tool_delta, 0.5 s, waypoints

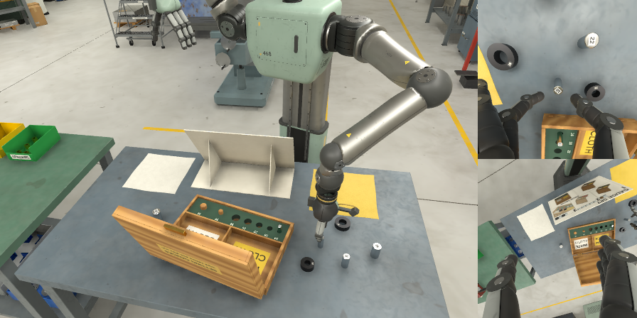R -239 311 1063, 0 100 0, 83 0 -55, 126, tips 0 -75 145, 23 74 147, 0 74 147, -23 74 147. L 216 839 693, 0 100 0, -43 0 -90, 42, tips 0 30 145, 23 -103 129, 0 -29 147, -23 -100 131. Base. Camera 919, -4 61 79, 100 7 0

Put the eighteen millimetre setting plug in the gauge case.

R499500500500500500500 L501500522499500500494t500498500i500501500m500504500r500498498 B500500500
